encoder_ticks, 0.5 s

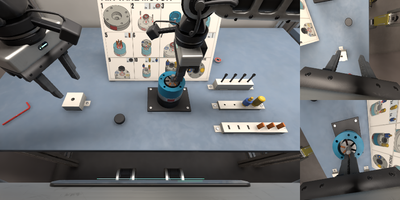R joints 96 32 -96 110 -86 86 -13, 393 -90 129, 0 0 -100, 100 1 0, 3. L joints 108 59 -94 132 -75 93 -38, 313 199 193, 0 0 -100, -93 36 0, 50. Torso joints 378. Base. Head 0 57. Camera 110 0 437, 54 0 -84, 0 -100 0
3140,2417,960,3300,1068,3028,1895,3,3278,2725,984,3553,1195,3103,1611,50,378,0,0,2048,2048,2700

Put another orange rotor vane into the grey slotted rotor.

3134,2418,956,3300,1062,3024,1895,0,3277,2725,984,3553,1194,3103,1611,50,378,0,0,2048,2048,2699
